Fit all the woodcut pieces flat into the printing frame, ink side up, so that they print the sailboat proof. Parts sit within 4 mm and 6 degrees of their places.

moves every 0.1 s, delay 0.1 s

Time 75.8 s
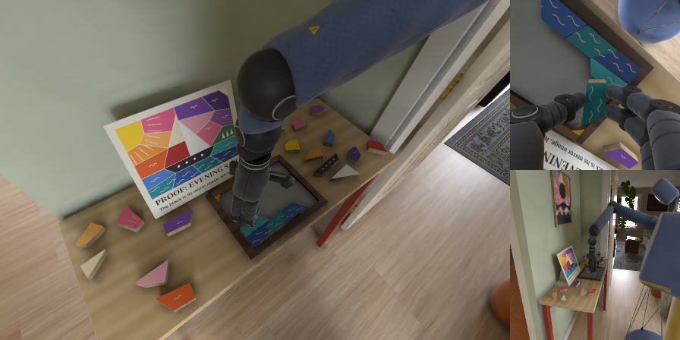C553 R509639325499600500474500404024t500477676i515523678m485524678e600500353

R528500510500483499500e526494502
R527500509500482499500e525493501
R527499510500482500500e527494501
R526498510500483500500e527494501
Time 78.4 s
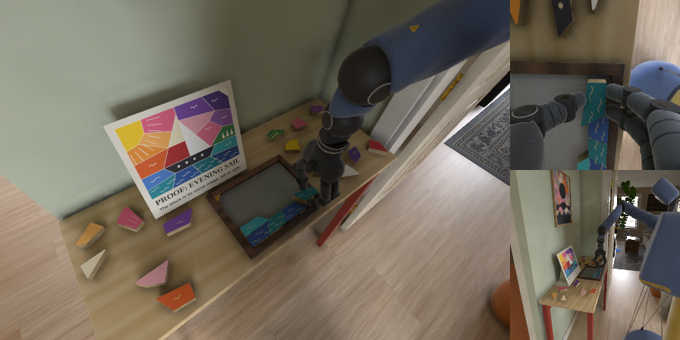C553 R549644342499600499559500419024t500477676i515523678m485524678e637495353

R500503498
R500504498
R499504498
R499503498
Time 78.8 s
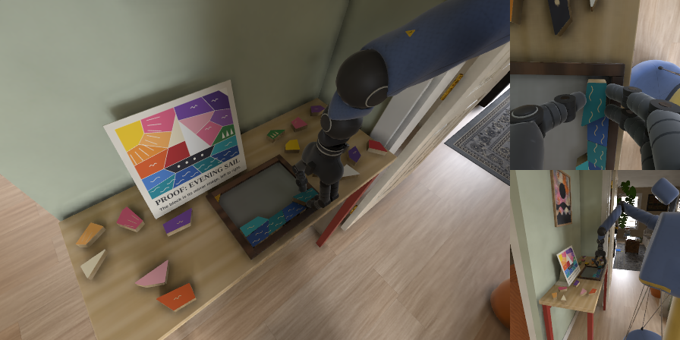C553 R549646342499600498559499419024t500477676i515523678m485524678e637496354

R500502499
R501501498
hold
R501499497
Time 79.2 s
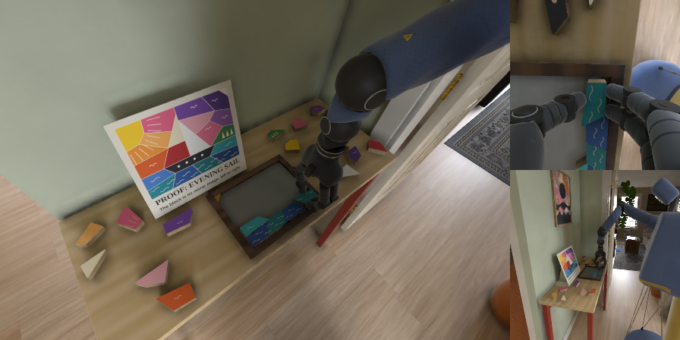C553 R550648341499600498559499419024t500477676i515523678m485524678e637497354

hold
R501498498
R501498497
R502498497
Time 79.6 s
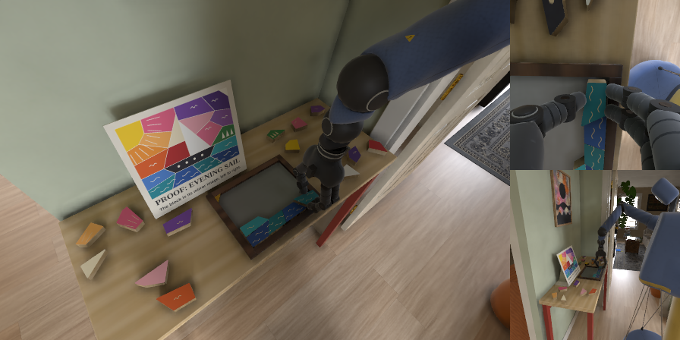C553 R550648341499600498559499419024t500477676i515523678m485524678e637497354

R502499498
R501499498
hold
R500499498
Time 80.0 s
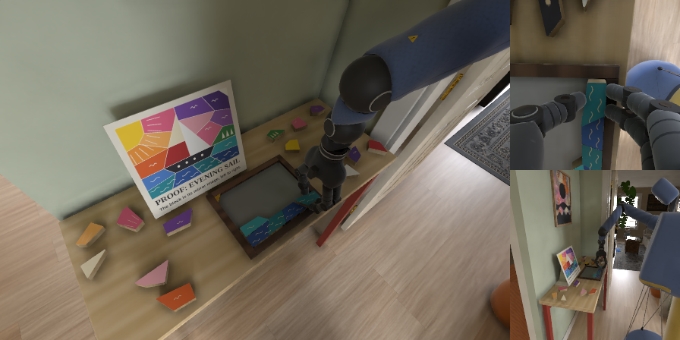C553 R551648340499600498559499419024t500477676i515523678m485524678e638497354

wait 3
Rt500504499i500497499m500497499
Rt500499500i500499500m500499500
Rt500498500i500502500m500502500
Rt500498500i500503500m500503500
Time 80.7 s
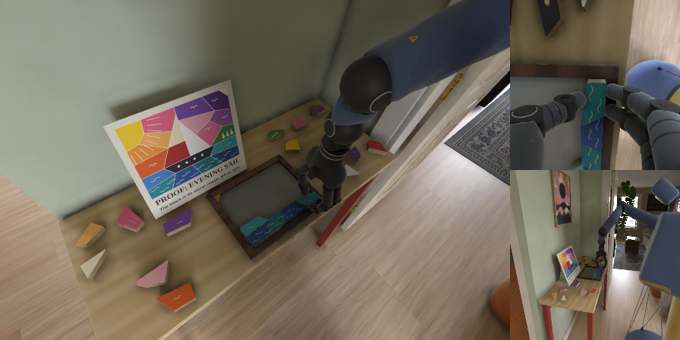C553 R551648340499600498559499419026t500476677i515523678m485524678e638497354

Rt500497500i500504500m500504500
Rt500496500i500505500m500504500
Ri500503500m500501500
Rt500498500
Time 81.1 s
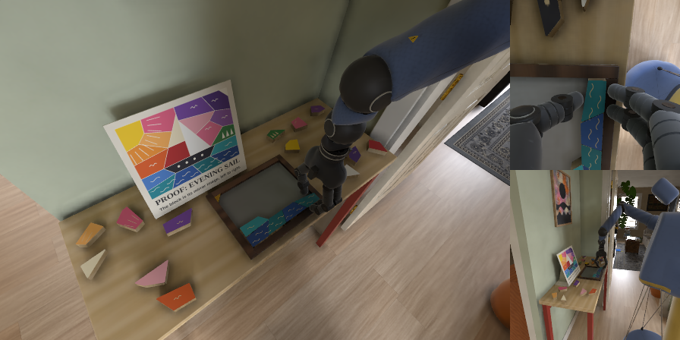C553 R551648340499600498559499419034t500472677i515527678m485528678e638497354

Rm500500501
Rm500501500
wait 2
R499489499
R499479500e507487494
R506474510500498500500e515483491
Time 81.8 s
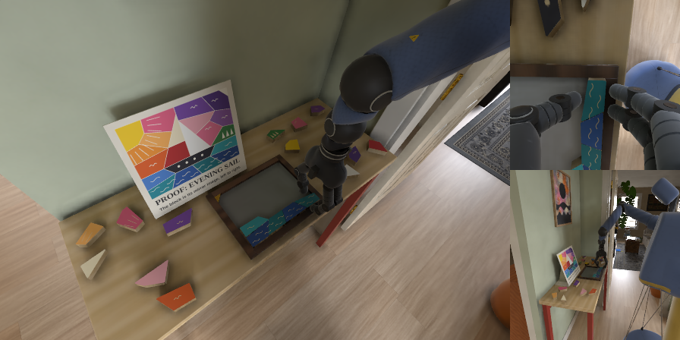C553 R551646340499600498559499419037t500470677i515529678m485530678e639496354

R513476521500496500500e524489492
R518486533501495500500e533509499
R521497540501495499500e531518503
R523501543500494499500e526514501
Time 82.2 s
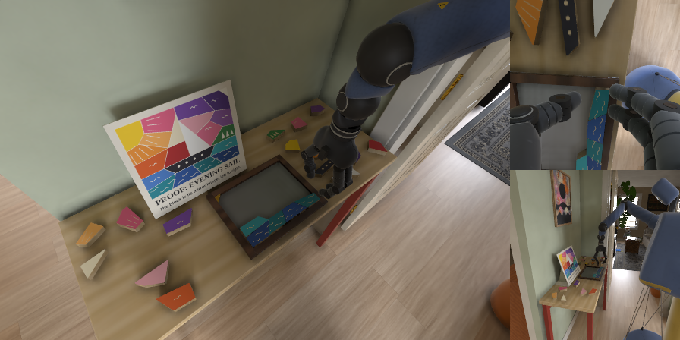C553 R556637349499600499563500422037t500470677i515529678m485530678e649493351

R522501541501493499500e527519501
R521504537502494500500e524522502
R519510531501495500500
R511515519
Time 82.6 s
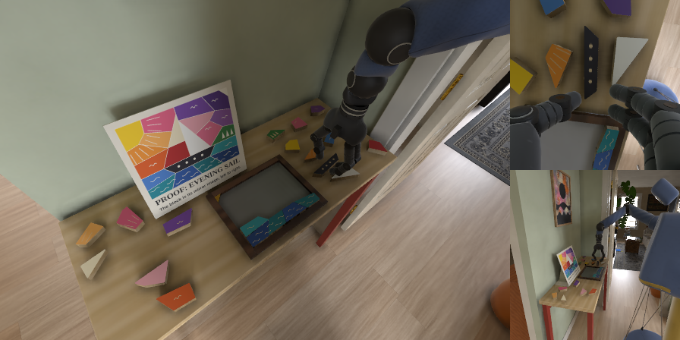C553 R566639368499600499570500429037t500470677i515529678m485530678e660500352

R504518506
R499511499502500499500
R499502499
hold
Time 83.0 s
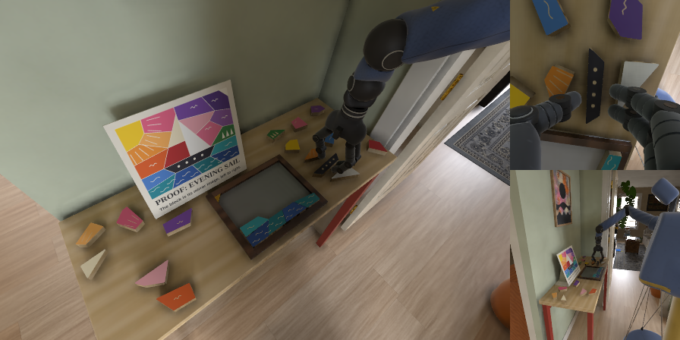C553 R569646373500600499572500430037t500470677i515529678m485530678e661505353

R500498498500500500500
hold
R499499499t500502500i500498500m500497500
R499502499t500503499i500497499m500498500
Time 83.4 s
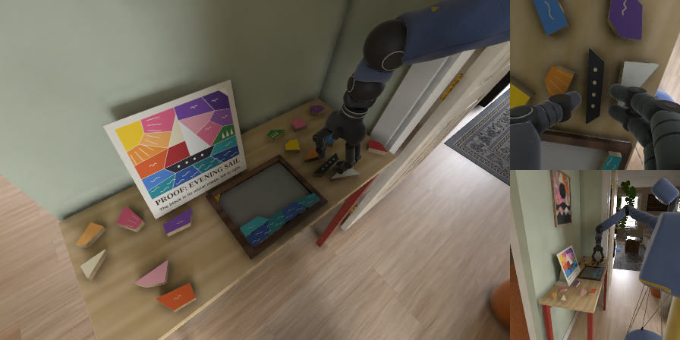C553 R569645373500600500572500430037t500470677i515529678m485530678e661505353

R499505498t500501500i500499500m500498500
R500508498
R501510499501500501500
R501509499
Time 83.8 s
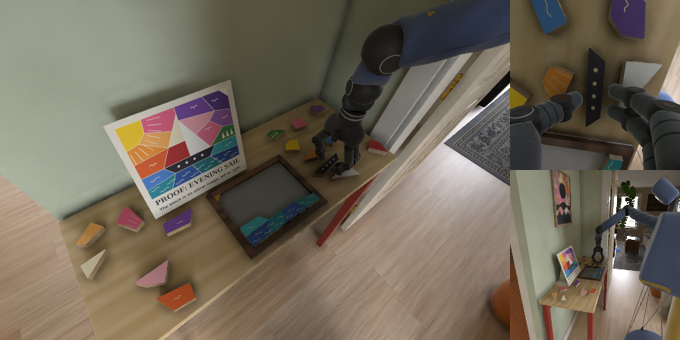C553 R569648373500600500572500430033t500471676i515527678m485527678e661506354

R500507499500500500500e504514503
Re503512503
hold
R499499498
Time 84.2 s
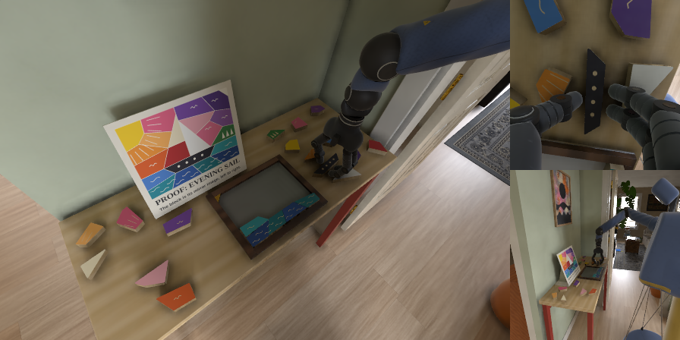C553 R570651373500600500572500430033t500471677i515527678m485527678e662511355

hold
Rt500504500i500496500m500496500
Rt500505500i500495500
Rt500505500i500495500m500496500
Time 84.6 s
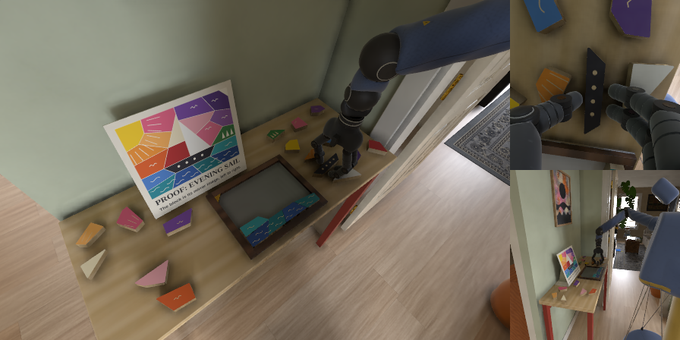C553 R570652373500600500572500430032t500472677i515527678m485526678e662511355

Rt500505500i500495500m500496500
Rt500505500i500495500m500496500
Rt500505500i500495500m500496500
Rt500501499i500498499m500499500
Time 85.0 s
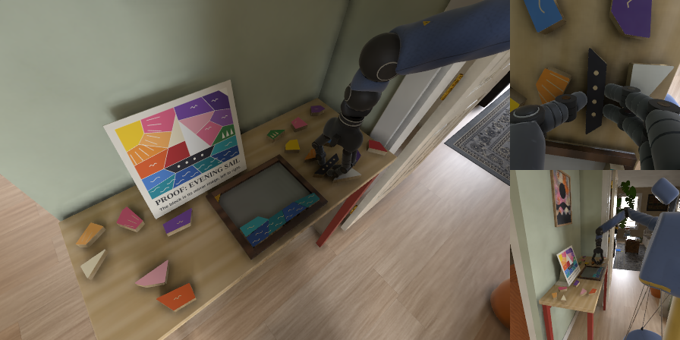C553 R570652373500600500572500430021t500478677i515521679m485521678e662511355

Rt500504498i500496498m500498499
Rt500507497i500494497m500496498
Rt500509497i500494498m500495498
hold
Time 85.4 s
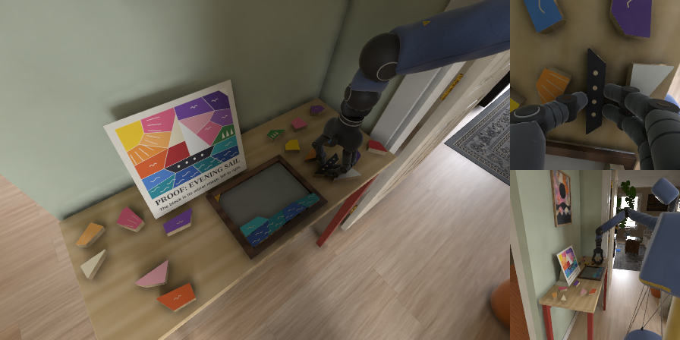C553 R570652373500600500572500430019t500479676i515520678m485521678e662511355

R499497499
R499489499
R498480498i500494498
R492474493
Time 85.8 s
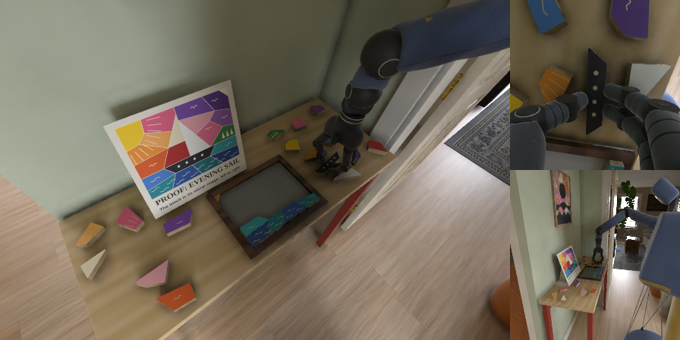C553 R569649373500600500572500430019t500479676i515520678m485521678e662510355

R483472486500501500500
R474481477500503500500e483490501
R468492469500504500500e475496505
R466497466499503500500e472500506
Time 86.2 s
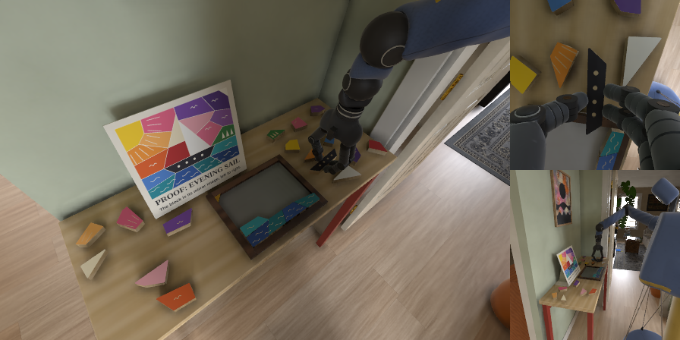C553 R561640365499600500570501428019t500479676i515520678m485521678e659504354

R466498465499503500500
R465499464500504500500
R464498465500504500500
R464499467499503500500e465503505
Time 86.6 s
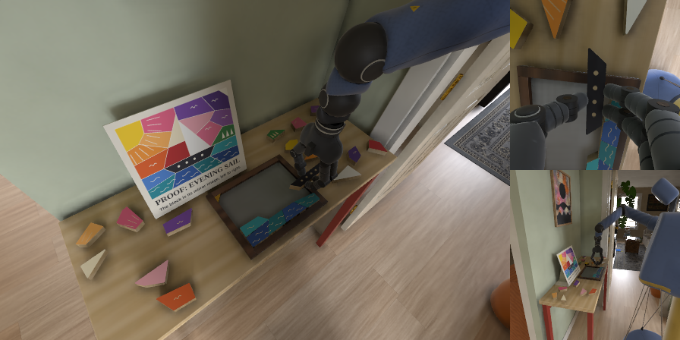C553 R546640350499600500566501424019t500479676i515520678m485521678e644504356

R465499469499503500500e465502503
R466500469500503501500e467505503
R471503471500503501500e471508503
R480508479e478510503
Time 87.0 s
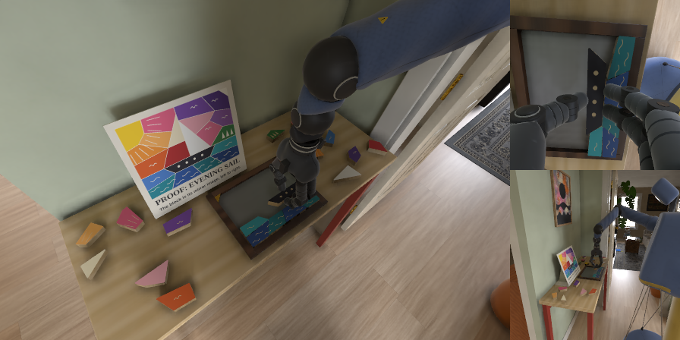C553 R531640337499600500562501421019t500479676i515520678m485521678e628504357

R489512488499501500500
R496508496
R499502498
hold
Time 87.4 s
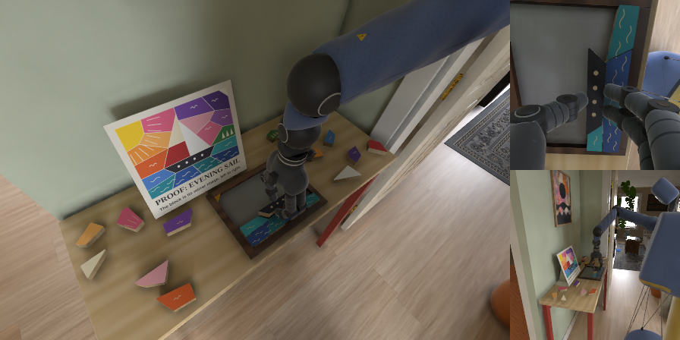C553 R527644332499600499561500421019t500479676i515520678m485521678e620508358

hold
R499500499
R499502500
R499503500
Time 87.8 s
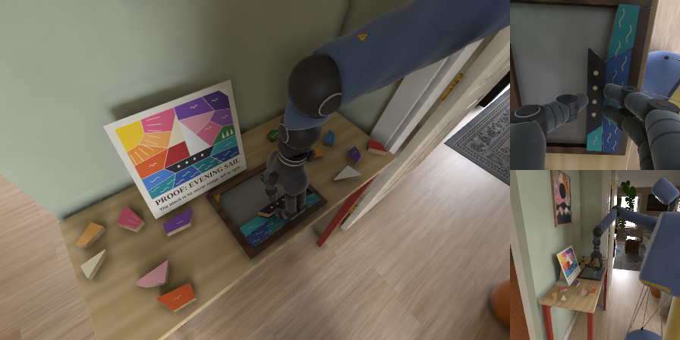C553 R527644332499600499561500421019t500479676i515520678m485521678e620508358

R499504500
R500504500
R500503499
R500500498
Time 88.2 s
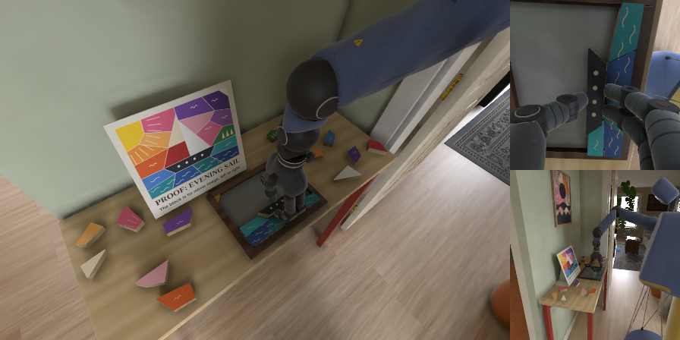C553 R527647333499600499561500421019t500479676i515520678m485521678e620510359

R500500497
R499500496
R499499496
hold
